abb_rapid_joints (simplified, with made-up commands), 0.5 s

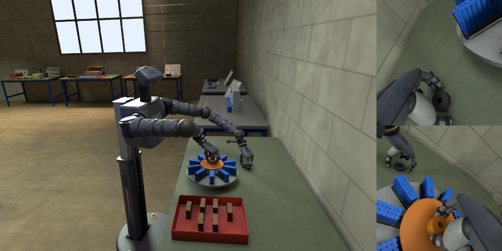R joints 97 8 -113 113 -129 80 -65, 457 41 935, 0 0 -100, 100 0 0, 30, tips 13 25 124, 24 69 125, 6 70 125, -11 43 56, -22 42 51. L joints 70 41 -93 63 110 -37 -43, 644 246 816, 0 0 -100, -65 76 0, 61, tips 15 -9 124, 23 -85 125, 7 -85 125, -10 -41 66, -21 -40 59. Torso joints 719. Base. Camera 761 -1270 1645, -31 89 -33, 95 32 -3
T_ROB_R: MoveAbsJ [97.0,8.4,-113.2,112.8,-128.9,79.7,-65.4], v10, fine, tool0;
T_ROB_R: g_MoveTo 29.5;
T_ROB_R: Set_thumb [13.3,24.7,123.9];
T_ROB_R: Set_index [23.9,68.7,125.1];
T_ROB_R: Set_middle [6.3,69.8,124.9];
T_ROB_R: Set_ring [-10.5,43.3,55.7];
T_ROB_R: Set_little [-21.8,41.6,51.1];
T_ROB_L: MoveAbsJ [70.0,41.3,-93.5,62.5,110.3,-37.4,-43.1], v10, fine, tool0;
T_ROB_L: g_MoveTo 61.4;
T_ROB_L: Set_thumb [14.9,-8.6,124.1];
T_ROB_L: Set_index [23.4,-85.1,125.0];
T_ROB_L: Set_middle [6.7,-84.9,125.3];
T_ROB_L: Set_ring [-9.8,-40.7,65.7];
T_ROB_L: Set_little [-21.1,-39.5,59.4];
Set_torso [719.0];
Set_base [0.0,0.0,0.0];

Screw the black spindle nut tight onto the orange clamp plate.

T_ROB_R: MoveAbsJ [95.5,8.0,-114.5,112.3,-130.8,79.1,-64.5], v30, fine, tool0;
T_ROB_R: g_MoveTo 14.7;
T_ROB_R: Set_thumb [17.4,60.8,109.0];
T_ROB_R: Set_index [21.0,50.1,119.1];
T_ROB_R: Set_middle [5.0,51.0,117.6];
T_ROB_R: Set_ring [-10.8,43.7,55.4];
T_ROB_R: Set_little [-21.4,41.6,51.1];
T_ROB_L: MoveAbsJ [70.0,41.4,-93.6,62.7,110.1,-37.3,-42.9], v10, fine, tool0;
T_ROB_L: Set_thumb [15.0,-9.0,124.0];
T_ROB_L: Set_index [23.4,-84.8,125.0];
T_ROB_L: Set_middle [6.6,-85.0,124.5];
T_ROB_L: Set_ring [-9.8,-40.7,65.8];
T_ROB_L: Set_little [-21.7,-39.5,59.5];
